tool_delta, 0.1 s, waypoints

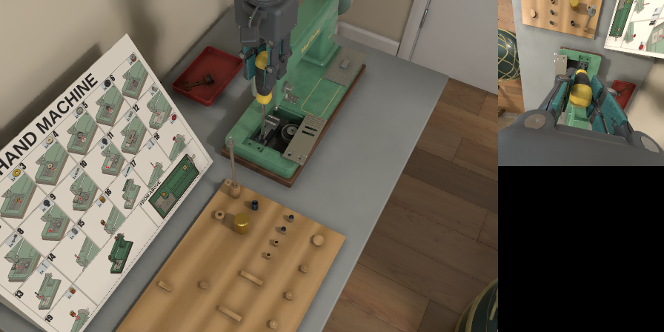R 22 603 615, 1 100 0, -80 1 60, 28. Base. Camera 840, -1 82 57, 100 1 0

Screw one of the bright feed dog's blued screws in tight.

R500500500499500448472 B500500500
